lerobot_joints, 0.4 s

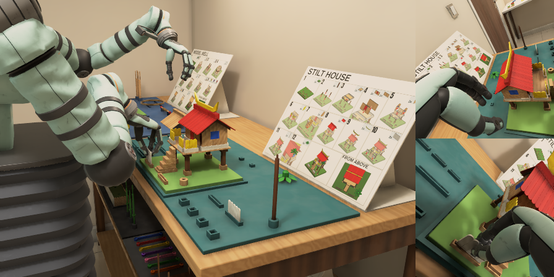R joints 34 2 -63 107 39 -135 124, 344 66 61, 4 0 -100, 100 -7 4, 0, tips 13 33 105, 18 43 106, 3 44 105. L joints 41 48 -15 103 117 -97 23, 468 178 241, -18 -26 -95, -61 78 -10, 30, tips 12 -18 105, 18 -61 105, 4 -60 106. Torso joints 304. Base. Camera 77 -902 388, 40 87 -28, 91 -41 0
{"right_j1.pos": 33.6, "right_j2.pos": 2.2, "right_j3.pos": -63.5, "right_j4.pos": 106.9, "right_j5.pos": 39.0, "right_j6.pos": -135.4, "right_j7.pos": 123.7, "right_grip.pos": 0, "right_thumb_x.pos": 13.4, "right_thumb_y.pos": 33.0, "right_thumb_z.pos": 104.6, "right_index_x.pos": 18.4, "right_index_y.pos": 42.6, "right_index_z.pos": 105.6, "right_middle_x.pos": 3.3, "right_middle_y.pos": 44.0, "right_middle_z.pos": 104.6, "left_j1.pos": 40.8, "left_j2.pos": 48.3, "left_j3.pos": -14.5, "left_j4.pos": 103.4, "left_j5.pos": 116.9, "left_j6.pos": -96.7, "left_j7.pos": 23.3, "left_grip.pos": 37, "left_thumb_x.pos": 12.5, "left_thumb_y.pos": -18.1, "left_thumb_z.pos": 104.8, "left_index_x.pos": 18.2, "left_index_y.pos": -60.7, "left_index_z.pos": 105.2, "left_middle_x.pos": 3.9, "left_middle_y.pos": -60.2, "left_middle_z.pos": 105.7, "t1.pos": 303.8, "forward.pos": 0.0, "left.pos": 0.0, "turn_left.pos": 0.0}

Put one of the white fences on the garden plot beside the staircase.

{"right_j1.pos": 33.7, "right_j2.pos": 2.5, "right_j3.pos": -63.7, "right_j4.pos": 106.6, "right_j5.pos": 38.8, "right_j6.pos": -134.6, "right_j7.pos": 123.7, "right_grip.pos": 0, "right_thumb_x.pos": 15.0, "right_thumb_y.pos": 42.9, "right_thumb_z.pos": 101.2, "right_index_x.pos": 17.8, "right_index_y.pos": 38.6, "right_index_z.pos": 104.2, "right_middle_x.pos": 3.6, "right_middle_y.pos": 41.7, "right_middle_z.pos": 103.7, "left_j1.pos": 40.8, "left_j2.pos": 48.3, "left_j3.pos": -14.5, "left_j4.pos": 103.4, "left_j5.pos": 116.9, "left_j6.pos": -96.7, "left_j7.pos": 23.3, "left_grip.pos": 37, "left_thumb_x.pos": 12.7, "left_thumb_y.pos": -18.6, "left_thumb_z.pos": 104.9, "left_index_x.pos": 18.1, "left_index_y.pos": -60.3, "left_index_z.pos": 105.2, "left_middle_x.pos": 3.9, "left_middle_y.pos": -60.2, "left_middle_z.pos": 105.6, "t1.pos": 303.8, "forward.pos": 0.0, "left.pos": 0.1, "turn_left.pos": 0.0}
